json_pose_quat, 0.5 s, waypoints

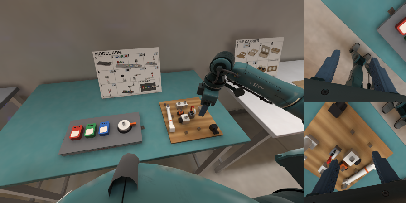R 414 -290 165, -1 0 -100, -85 53 0, 60. L 310 420 248, 0 0 -100, 52 -85 0, 55. Base. Head -10 45. Camera 109 -14 553, 70 -12 -71, -17 -99 0
{"right": {"position": [0.414, -0.290, 0.165], "rotation": [0.004, 0.484, -0.875, 0.000], "gripper": 0.060}, "left": {"position": [0.310, 0.420, 0.248], "rotation": [0.001, 0.963, 0.270, 0.001], "gripper": 0.055}, "base": [0.000, 0.000, 0.000], "head": [-0.169, 0.787]}

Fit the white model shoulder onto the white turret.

{"right": {"position": [0.459, -0.257, 0.093], "rotation": [-0.003, 0.084, -0.996, -0.001]}}
